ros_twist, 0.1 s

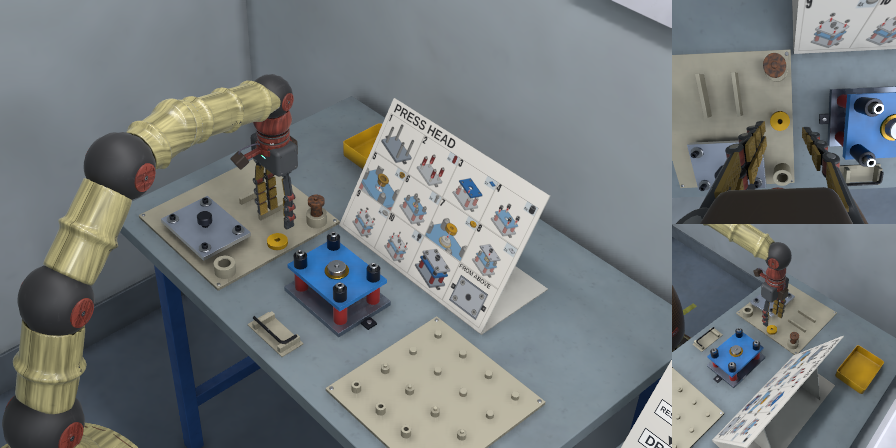R 694 69 94, -1 -1 -100, -21 -98 1, 59. Base. Camera -513 -1051 1470, 59 47 -65, 62 -79 -1

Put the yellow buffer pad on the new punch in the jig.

twist: {linear: {x: -0.002, y: 0.020, z: -0.137}, angular: {x: 0.00, y: 0.00, z: 0.00}}
gripper: {position: 0.059}
cmd_vel: {linear: {x: 0.000, y: 0.000}, angular: {z: 0.00}}
